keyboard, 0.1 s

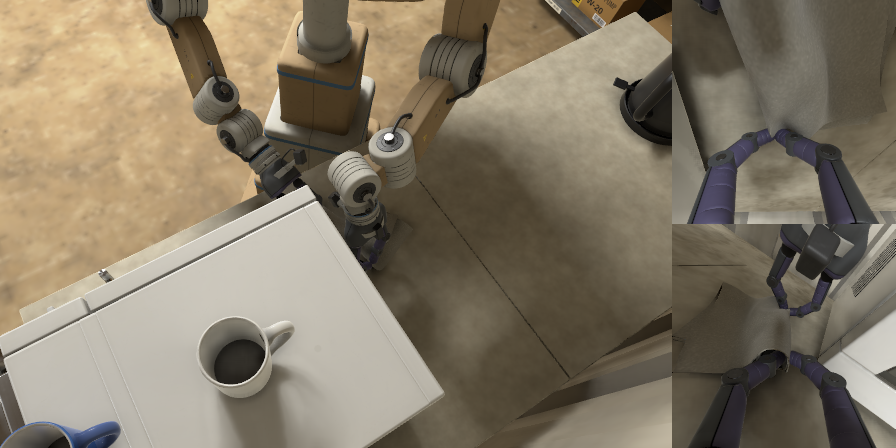R 16 929 448, 66 40 -63, -50 -39 -77, 0, tips 0 -6 147, 0 10 148. L 123 932 381, 24 96 -17, 69 -5 72, 0, tips 0 -3 143, 0 -18 145. Camera 1837, 5 90 44, 100 -5 0

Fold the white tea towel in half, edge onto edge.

R> r1 w1 k3 q2 j2 L> w1
